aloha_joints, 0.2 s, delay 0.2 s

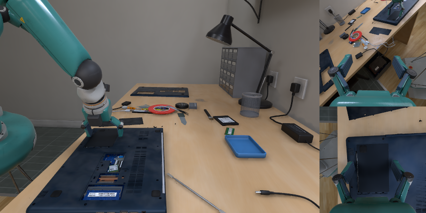R joints 41 13 123 22 33 69, 381 -369 29, 29 35 -89, 76 -65 0, 89. L joints 7 22 108 54 58 38, 497 89 197, 18 -87 -46, -95 -2 -32, 96. Torso joints 416. Camera 140 -926 300, 62 73 -29, 76 -65 0
[0.123, 0.377, 1.886, 0.935, 1.005, 0.659, 1.00, 0.714, 0.233, 2.150, 0.389, 0.578, 1.208, 0.93, 0.416]

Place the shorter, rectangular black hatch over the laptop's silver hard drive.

[0.123, 0.378, 1.885, 0.935, 1.005, 0.660, 1.00, 0.712, 0.233, 2.152, 0.389, 0.574, 1.208, 0.78, 0.416]
